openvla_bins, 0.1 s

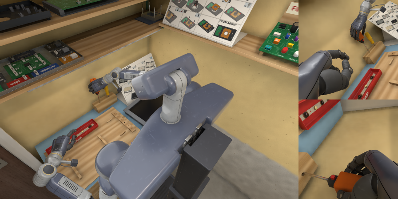R -381 -70 1180, -45 15 88, -74 49 -46, 36, tips 17 21 124, 20 72 125, 4 72 125, -12 71 122, -27 84 110. L -412 232 875, 0 21 98, 11 97 -21, 0, tips 32 -78 95, 29 -109 121, 6 -40 64, -10 -38 59, -22 -38 54. Base. Camera 1828, -1 -69 -72

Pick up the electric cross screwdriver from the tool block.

137 130 119 128 121 121 56 128 128 128 128 128 128 128 128 128 128 128 128 128 128 128 137 120 143 136 139 137 0 128 128 128 128 128 128 128 128 128 128 128 128 128 128 128 128 128 128
